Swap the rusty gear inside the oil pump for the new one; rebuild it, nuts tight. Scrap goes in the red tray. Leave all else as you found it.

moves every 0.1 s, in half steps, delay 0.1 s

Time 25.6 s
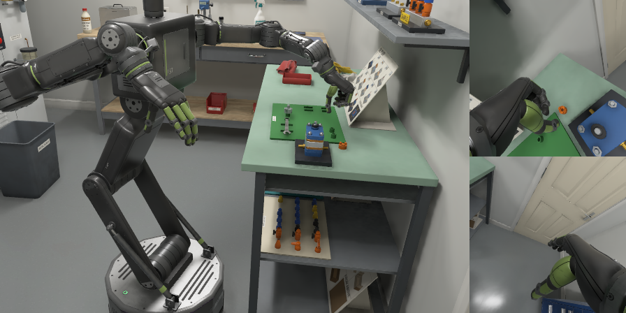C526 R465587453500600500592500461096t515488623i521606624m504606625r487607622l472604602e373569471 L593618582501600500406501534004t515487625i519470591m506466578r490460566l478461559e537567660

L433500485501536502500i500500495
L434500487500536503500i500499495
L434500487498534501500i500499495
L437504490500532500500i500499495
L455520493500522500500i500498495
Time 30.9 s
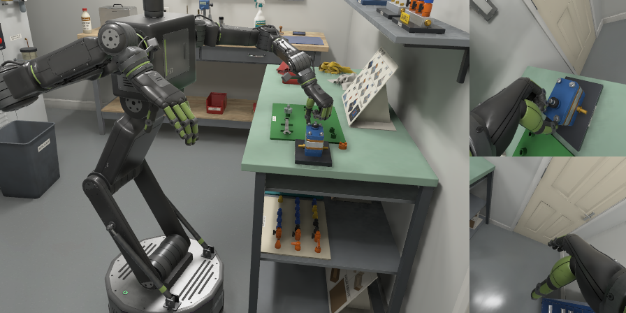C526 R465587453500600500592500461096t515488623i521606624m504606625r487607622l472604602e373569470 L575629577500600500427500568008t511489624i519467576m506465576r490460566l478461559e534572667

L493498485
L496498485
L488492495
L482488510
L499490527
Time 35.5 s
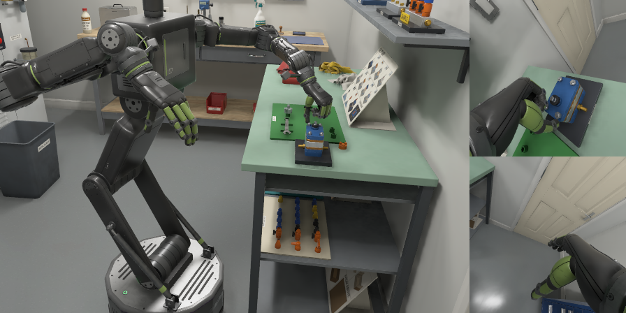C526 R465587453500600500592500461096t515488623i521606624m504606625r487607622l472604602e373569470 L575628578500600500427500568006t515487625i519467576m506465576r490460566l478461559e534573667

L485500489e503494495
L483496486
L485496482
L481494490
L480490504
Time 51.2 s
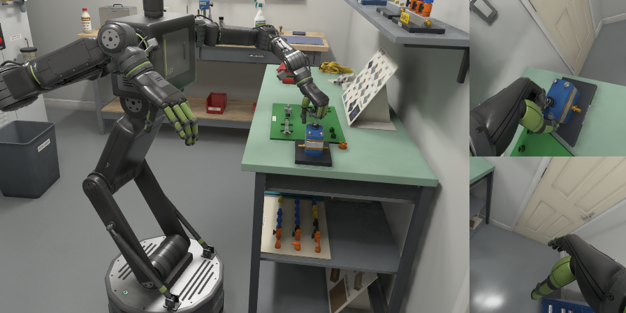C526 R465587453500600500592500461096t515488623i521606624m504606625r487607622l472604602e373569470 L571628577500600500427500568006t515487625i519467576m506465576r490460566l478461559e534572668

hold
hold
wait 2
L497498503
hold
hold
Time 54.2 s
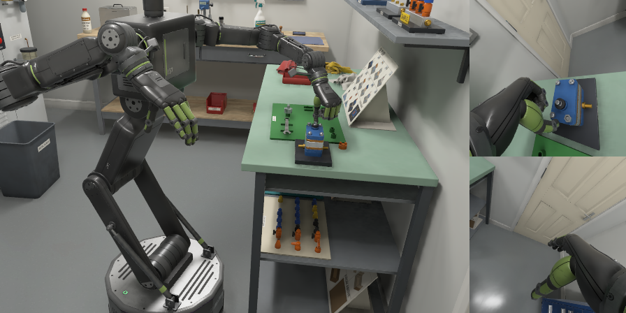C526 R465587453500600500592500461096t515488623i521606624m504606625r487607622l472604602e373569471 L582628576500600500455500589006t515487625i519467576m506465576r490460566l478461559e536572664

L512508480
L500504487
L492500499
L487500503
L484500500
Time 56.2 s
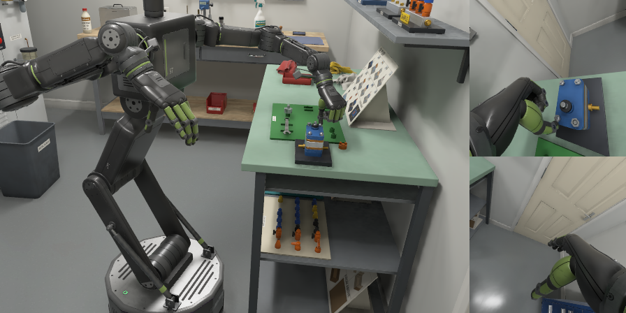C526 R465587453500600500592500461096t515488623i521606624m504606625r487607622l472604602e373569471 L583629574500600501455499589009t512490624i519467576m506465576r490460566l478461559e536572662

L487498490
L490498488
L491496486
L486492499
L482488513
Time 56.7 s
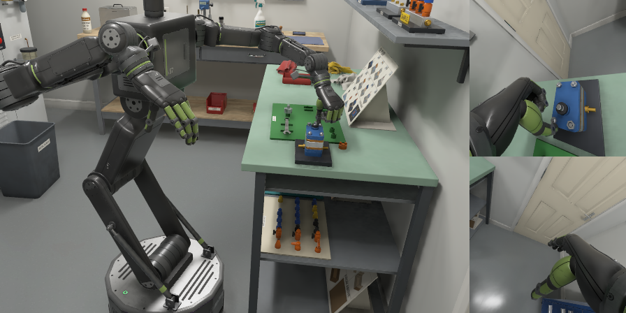C526 R465587454500600499592500461096t515488623i521606624m504606625r487607622l472604602e373569470 L581629572500600501455499589013t509494624i519467576m506465576r490460566l478461559e536572661

L505490522
L528496524
L528504505
L516508484
L501504486
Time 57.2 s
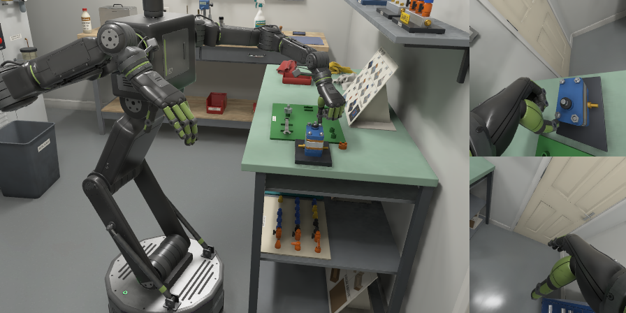C526 R465587453500600500592500461096t515488623i521606624m504606625r487607622l472604602e373569470 L584629574500600500455500589007t515488625i519467576m506465576r490460566l478461559e536572661

L489500499
L484498503
L483498501
L483500496
L485500492
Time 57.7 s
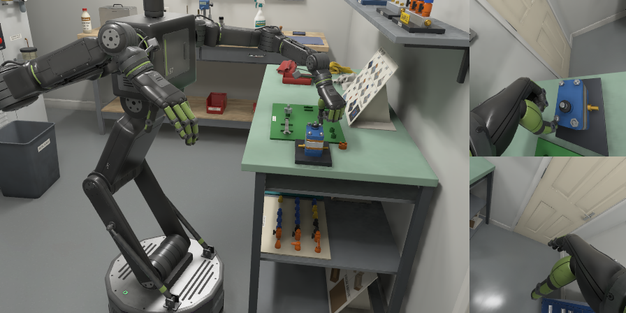C526 R465587453500600500592500461096t515488623i521606624m504606625r487607622l472604602e373569471 L583629574500600500455500589008t511489624i519467576m506465576r490460566l478461559e536572662

L488498486
L491498486
L487494500
L486490514
L505490522
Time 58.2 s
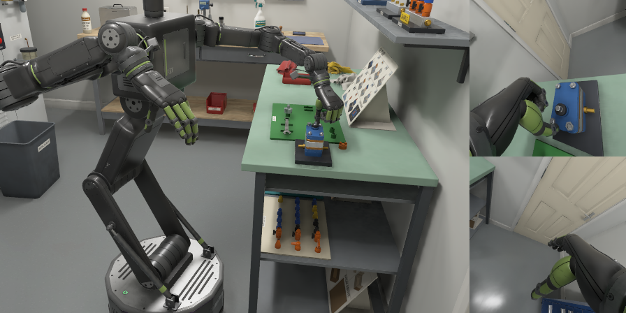C526 R465587453500600500592500461096t515488623i521606624m504606625r487607622l472604602e373569470 L580629573500600501455499589010t512491624i519467576m506465576r490460566l478461559e536572663

L526494522
L526502507
L511506488
L495504488
L482500494e500492503
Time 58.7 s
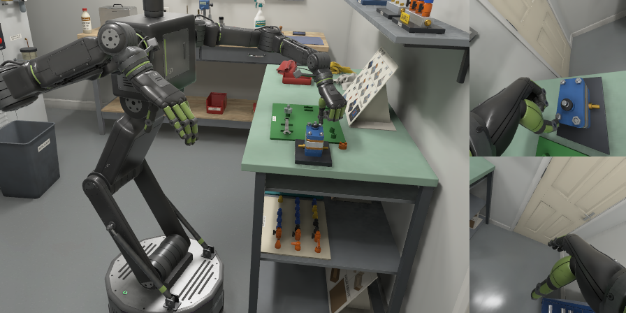C526 R465587453500600500592500461096t515488623i521606624m504606625r487607622l472604602e373569470 L584629574500600500455499589008t514489625i519467576m506465576r490460566l478461559e536573661

L478498492
L480498488
L479494500
L480490514
L490490519
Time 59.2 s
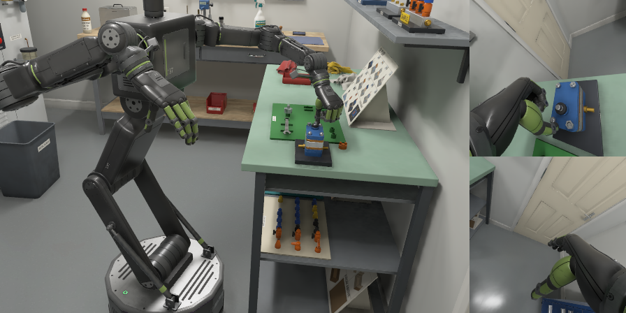C526 R465587454500600500592500461096t515488623i521606624m504606625r487607622l472604602e373569471 L580629573500600500455500589010t513491624i519467576m506465576r490460566l478461559e536571662

L500496516
L503498510
hold
hold
hold
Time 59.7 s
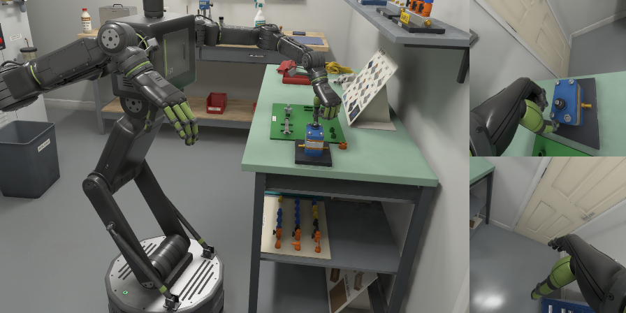C526 R465587453500600500592500461096t515488623i521606624m504606625r487607622l472604602e373569470 L579628576500600500455500589006t515487625i519467576m506465576r490460566l478461559e535571665

L514498504
L528500505
L525506492
L512508480
L500504487
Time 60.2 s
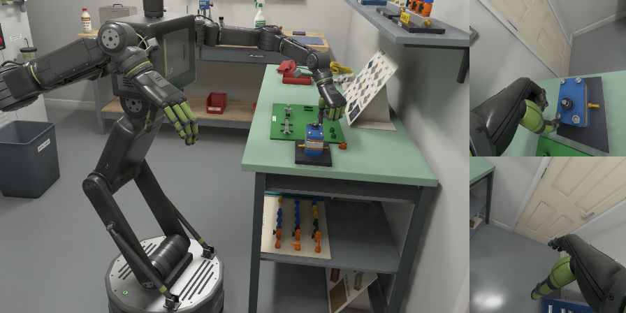C526 R465587453500600500592500461096t515488623i521606624m504606625r487607622l472604602e373569470 L584629574500600500455499589007t514488625i519467576m506465576r490460566l478461559e536572661

L490500498
L486498502
L484498500
L485500497
L485500492
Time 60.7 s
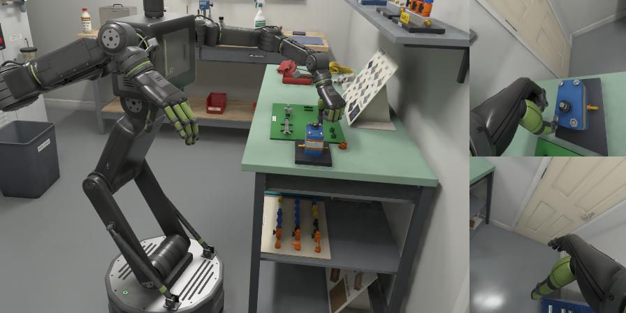C526 R465587454500600500592500461096t515488623i521606624m504606625r487607622l472604602e373569471 L582629574500600501455500589009t510490624i519467576m506465576r490460566l478461559e536572662

L488498486
L490496488
L486492499
L485488513
L504490523
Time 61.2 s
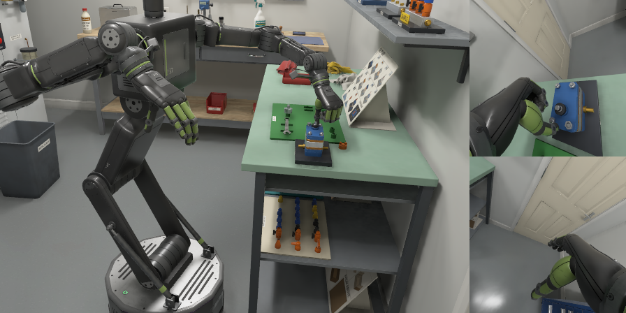C526 R465587453500600500592500461096t515488623i521606624m504606625r487607622l472604602e373569470 L580629573500600500455499589010t513491624i519467576m506465576r490460566l478461559e536572662

L528496524
L527504504
L514506483
L500504487
L490500498
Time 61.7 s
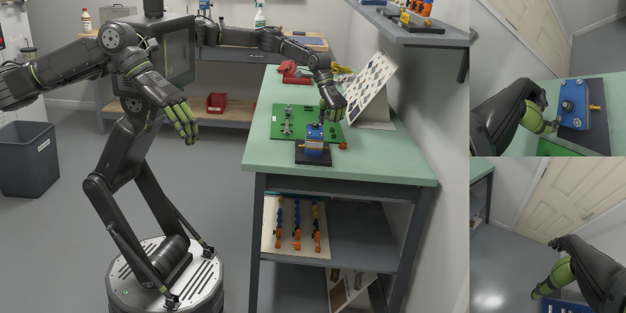C526 R465587453500600500592500461096t515488623i521606624m504606625r487607622l472604602e373569470 L584629573500600501455499589009t513490625i519467576m506465576r490460566l478461559e536572661

L486498502
L484498500e498492507
L485500497
L485498492
L488498486
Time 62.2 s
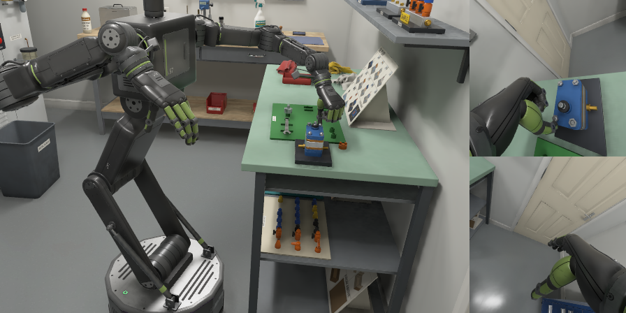C526 R465587454500600500592500461096t515488623i521606624m504606625r487607622l472604602e373569471 L582629573500600501455499589010t510491624i519467576m506465576r490460566l478461559e536571662

L491498486
L486494499
L483488514
L504490523
L528496524
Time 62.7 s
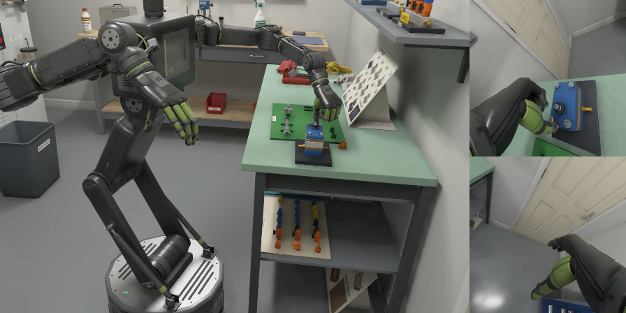C526 R465587453500600500592500461096t515488623i521606624m504606625r487607622l472604602e373569470 L580628574500600500455500589007t515488625i519467576m506465576r490460566l478461559e536571664

L527504504
L513506484
L500504487
L490500498
L486498502
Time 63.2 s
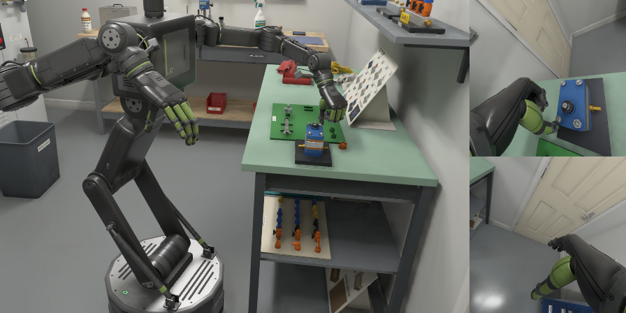C526 R465587453500600500592500461096t515488623i521606624m504606625r487607622l472604602e373569470 L584629573500600501455499589009t513490624i519467576m506465576r490460566l478461559e537572661

L484498500
L483500496
L485498492
L490498488
L491496486
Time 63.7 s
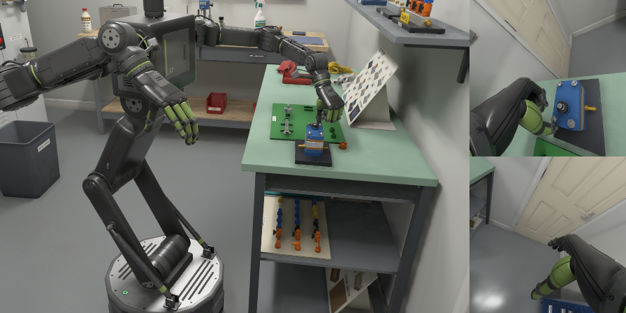C526 R465587454500600500592500461096t515488623i521606624m504606625r487607622l472604602e373569471 L581629573500600501455499589011t510492624i519467576m506465576r490460566l478461559e536572662

L486492499
L483488514
L504490523
L528496524
L529504504
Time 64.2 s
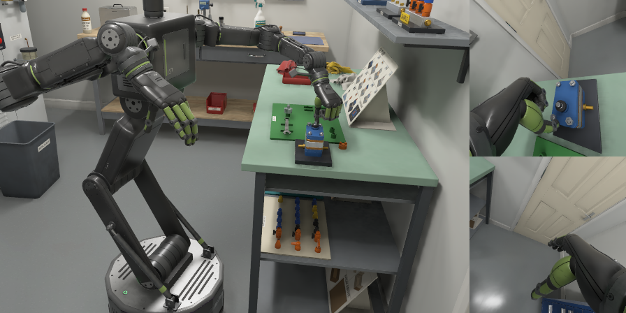C526 R465587453500600500592500461096t515488623i521606624m504606625r487607622l472604602e373569470 L582628575500600500455500589006t515487625i519467576m506465576r490460566l478461559e536572664

L516508484e508502475
L501504489e504494489
L490498501
L484498503
L483498498
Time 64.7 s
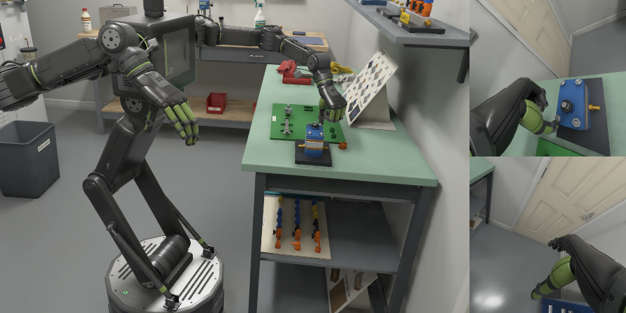C526 R465587453500600500592500461096t515488623i521606624m504606625r487607622l472604602e373569471 L583629574500600500455500589008t512489624i519467576m506465576r490460566l478461559e536571662

L485498494
L485498492
L488498486
L491498486
L488492502
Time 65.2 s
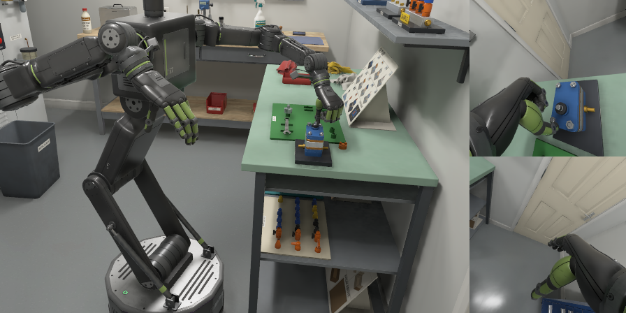C526 R465587454500600500592500461096t515488623i521606624m504606625r487607622l472604602e373569471 L581629572500600501455499589012t511493624i519467576m506465576r490460566l478461559e536571662

L484488518
L490490522
L500494518
hold
L502500506
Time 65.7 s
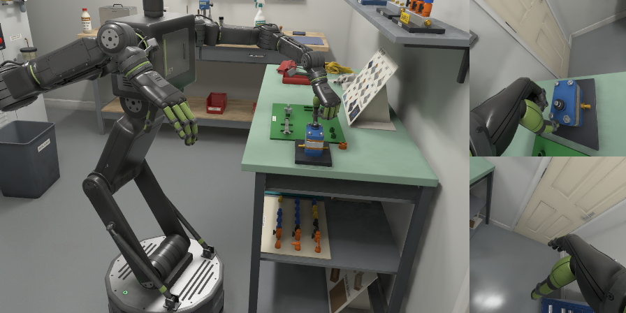C526 R465587453500600500592500461096t515488623i521606624m504606625r487607622l472604602e373569471 L579627575500600500455500589006t515487625i519467576m506465576r490460566l478461559e535570665

hold
hold
hold
L515498506
L529500504
L525504492
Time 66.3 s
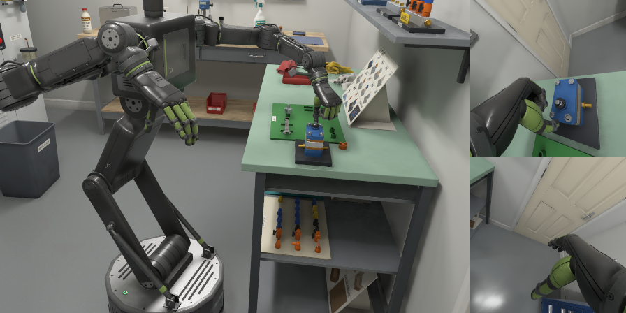C526 R465587453500600500592500461096t515488623i521606624m504606625r487607622l472604602e373569471 L580628576500600500455500589006t515487625i519467576m506465576r490460566l478461559e535571665

L513506481
L501504489
L489500499499500498500
L484498503
L484498500
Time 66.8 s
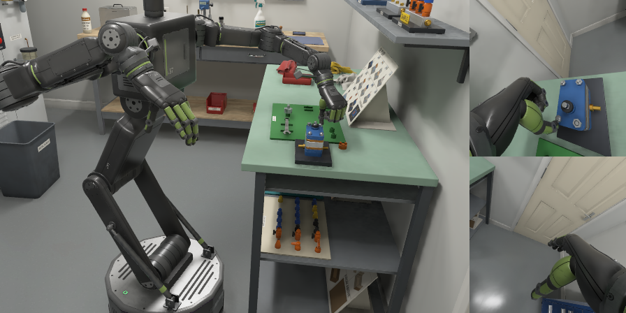C526 R465587453500600500592500461096t515488623i521606624m504606625r487607622l472604602e373569471 L583629574500600500455500589008t512489624i519467576m506465576r490460566l478461559e536572662

L485498494
L485498492
L488498486
L493496485
L489492499
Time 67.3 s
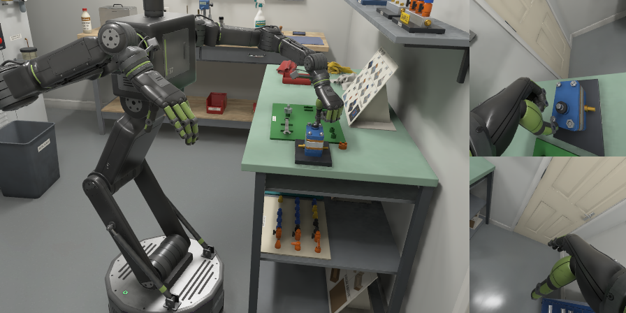C526 R465587454500600500592500461096t515488623i521606624m504606625r487607622l472604602e373569471 L581629572500600500455500589012t511493624i519467576m506465576r490460566l478461559e536572661

L486490514
L505490522
L529494523
L529502504
L514508486
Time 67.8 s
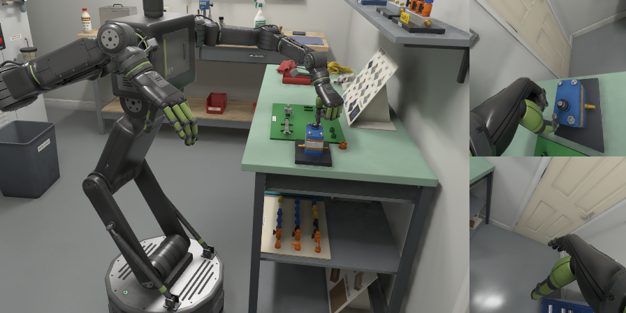C526 R465587453500600500592500461096t515488623i521606624m504606625r487607622l472604602e373569471 L583628575500600500455500589006t515487625i519467576m506465576r490460566l478461559e536572662

L501504489
L489500499e500494503
L484498503
L484498500
L485498494
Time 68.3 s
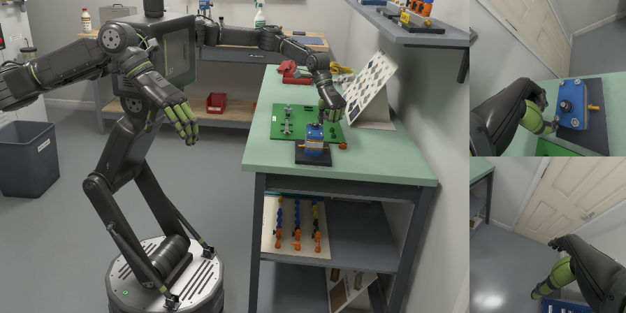C526 R465587453500600500592500461096t515488623i521606624m504606625r487607622l472604602e373569471 L583629574500600500455500589008t511489624i519467576m506465576r490460566l478461559e536571662

L485498492
L488498486
L491498486
L489494499
L486490514
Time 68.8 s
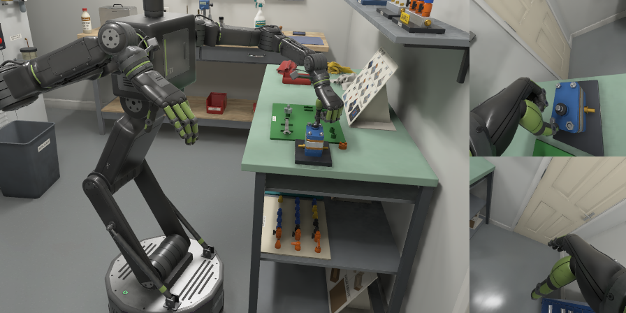C526 R465587454500600500592500461096t515488623i521606624m504606625r487607622l472604602e373569471 L581629572500600500455500589013t511494624i519467576m506465576r490460566l478461559e536571661

L505490522
L528496524
L528502505
L516506484
L503504487
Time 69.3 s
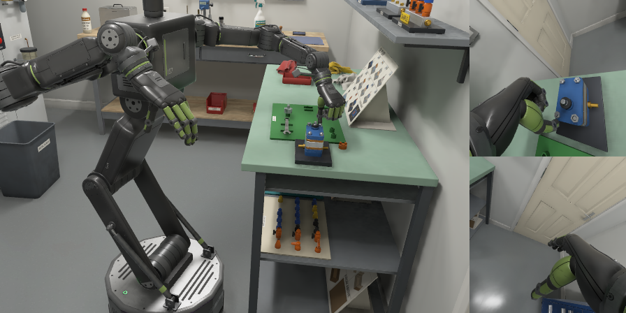C526 R465587453500600500592500461096t515488623i521606624m504606625r487607622l472604602e373569470 L583628575500600500455500589006t515487625i519467576m506465576r490460566l478461559e536571663

L492500499
L484498503
L482498500
L483498496
L485498492
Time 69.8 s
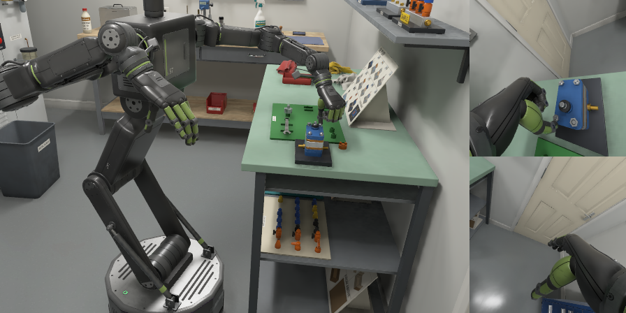C526 R465587454500600500592500461096t515488623i521606624m504606625r487607622l472604602e373569471 L582629574500600500455500589008t511489624i519467576m506465576r490460566l478461559e536572662

L490498488
L493496485
L489492499
L487490513e496488517
L506490523
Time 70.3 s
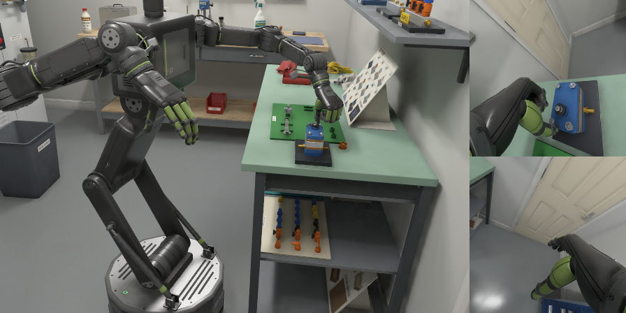C526 R465587453500600500592500461096t515488623i521606624m504606625r487607622l472604602e373569470 L579629573500600500455500589010t513491624i519467576m506465576r490460566l478461559e536571663

L528496524
L527502504
L516506484
L503504487
L490500501
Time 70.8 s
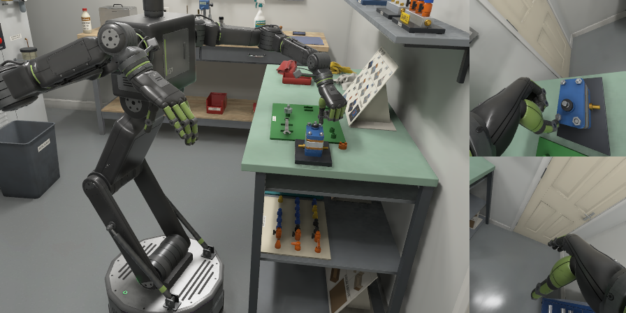C526 R465587453500600500592500461096t515488623i521606624m504606625r487607622l472604602e373569470 L584629574500600500455500589008t514489625i519467576m506465576r490460566l478461559e537571661

L484498503
L482498500
L483498496
L485498492
L491498486
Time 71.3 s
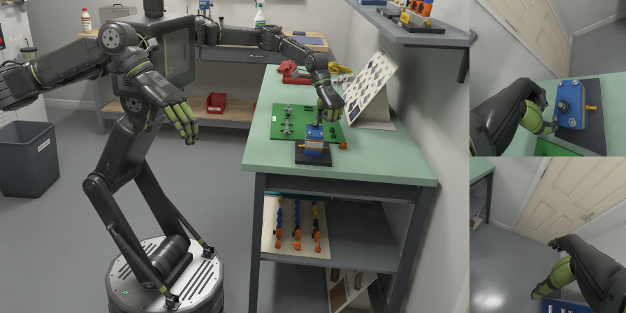C526 R465587454500600500592500461096t515488623i521606624m504606625r487607622l472604602e373569471 L581629574500600500455500589009t511490624i519467576m506465576r490460566l478461559e536571662

L493498485
L489494499
L486490514
L505490522
L528494524
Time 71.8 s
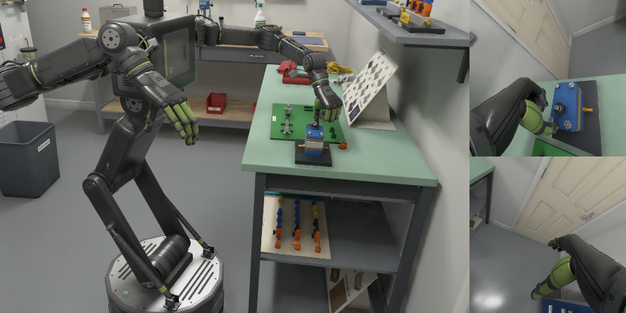C526 R465587453500600500592500461096t515488623i521606624m504606625r487607622l472604602e373569471 L579628574500600500455500589007t514488625i519467576m506465576r490460566l478461559e536571664

L528502505
L517506486
L506504485
L499500493
hold
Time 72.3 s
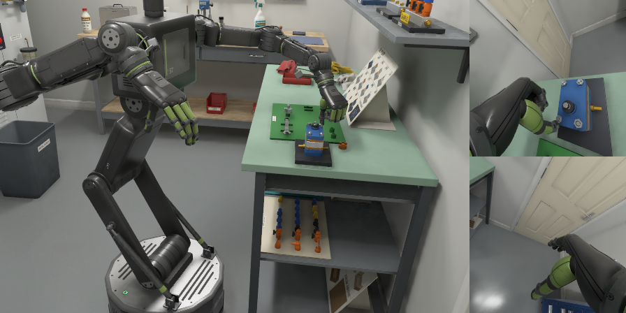C526 R465587453500600500592500461096t515488623i521606624m504606625r487607622l472604602e373569470 L585629573500600500455500589009t513490625i519467576m506465576r490460566l478461559e537572660

hold
L493498504
L488498507
L485498504
L483498498
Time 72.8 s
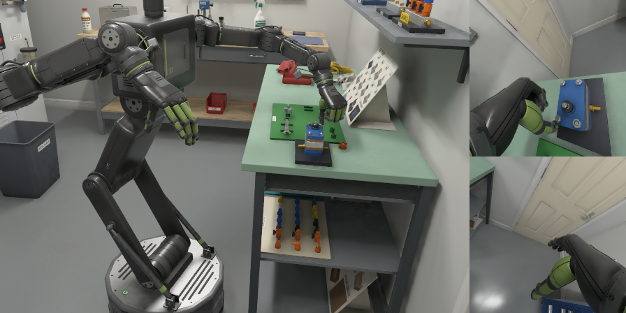C526 R465587453500600500592500461096t515488623i521606624m504606625r487607622l472604602e373569471 L584629574500600500455500589008t512489624i519467576m506465576r490460566l478461559e536572661

L483498496
L485498492
L490498488
L493496485e505492488
L489492499
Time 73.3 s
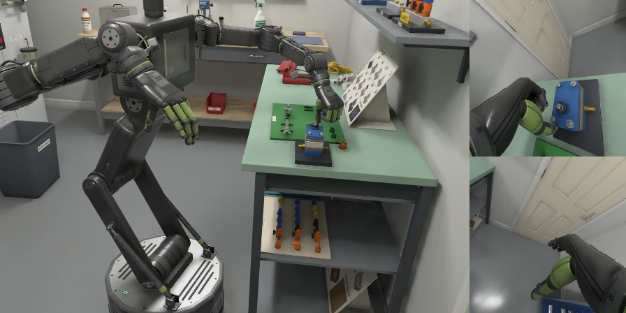C526 R465587454500600500592500461096t515488623i521606624m504606625r487607622l472604602e373569471 L581629573500600500455500589012t511493624i519467576m506465576r490460566l478461559e536571661

L487490513
L505490522
L528494524
L528502505
L517508486
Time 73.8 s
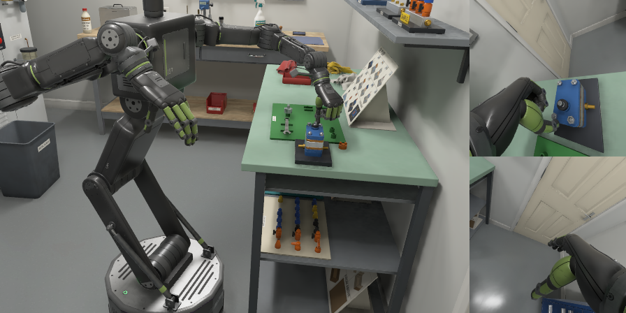C526 R465587453500600500592500461096t515488623i521606624m504606625r487607622l472604602e373569470 L583628576500600500455500589006t515487625i519467576m506465576r490460566l478461559e536571663

L503504487
L490500498
L484498503
L483498501
L483498496
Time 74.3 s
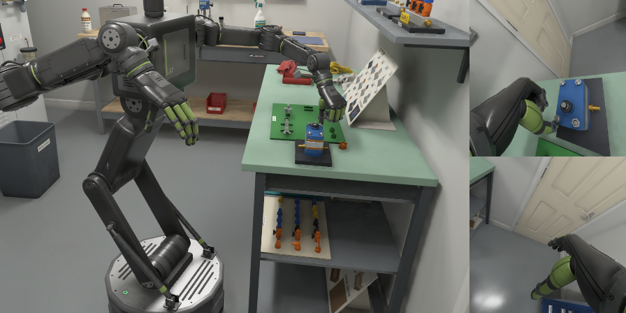C526 R465587453500600500592500461096t515488623i521606624m504606625r487607622l472604602e373569471 L583629574500600500455500589008t511489624i519467576m506465576r490460566l478461559e536571662

L484498490
L488498486
L491498486
L487494500
L486490514
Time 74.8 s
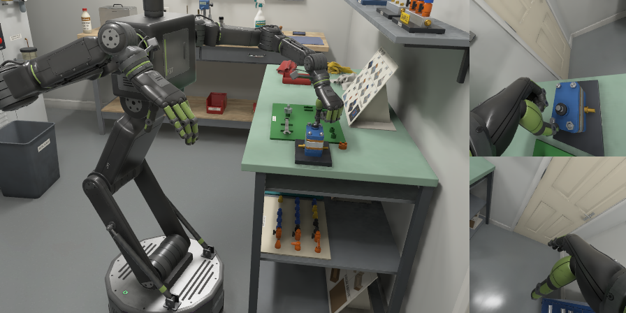C526 R465587454500600500592500461096t515488623i521606624m504606625r487607622l472604602e373569471 L581629572500600500455500589013t511494624i519467576m506465576r490460566l478461559e536571661

L505490522
L528496524
L528502505
L516506484
L501504489
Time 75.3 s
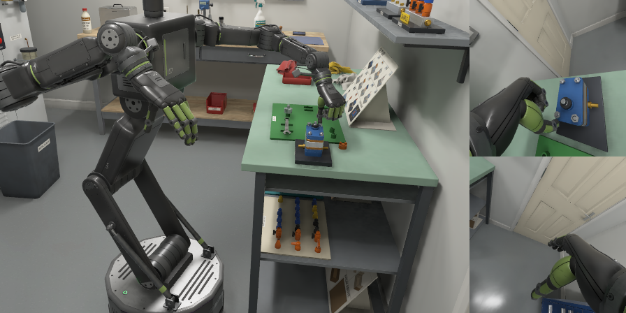C526 R465587453500600500592500461096t515488623i521606624m504606625r487607622l472604602e373569470 L584629574500600500455500589007t515488625i519467576m506465576r490460566l478461559e536572661

L490500501
L484498503
L483498498
L485498494e502492499
L485498492
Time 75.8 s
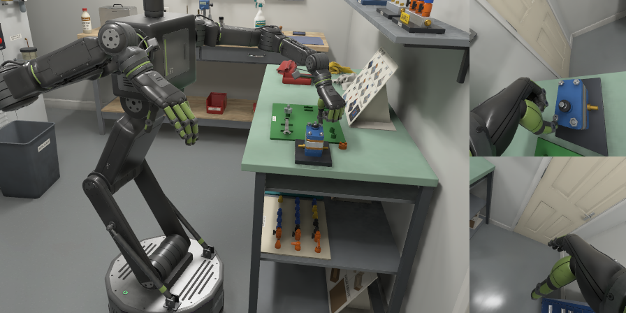C526 R465587453500600500592500461096t515488623i521606624m504606625r487607622l472604602e373569471 L582629574500600500455500589008t511489624i519467576m506465576r490460566l478461559e536572662

L488498486
L493496485
L489492499
L486490514
L506490523
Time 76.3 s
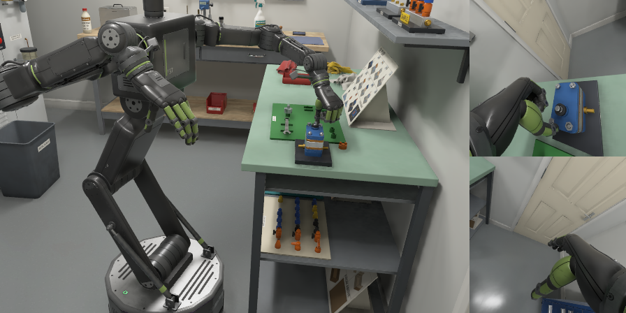C526 R465587453500600500592500461096t515488623i521606624m504606625r487607622l472604602e373569470 L580629572500600500455500589012t511493624i519467576m506465576r490460566l478461559e536571662

L530494524
L529502504
L516506484
L501504489
L489500499
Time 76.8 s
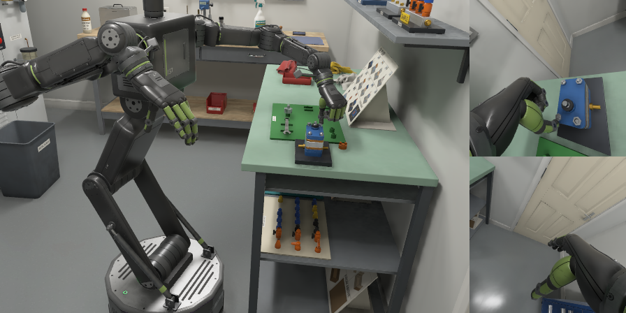C526 R465587453500600500592500461096t515488623i521606624m504606625r487607622l472604602e373569470 L584629573500600500455500589008t514489625i519467576m506465576r490460566l478461559e537571661

L484498503
L482498500
L483498496
L485498492
L491498486
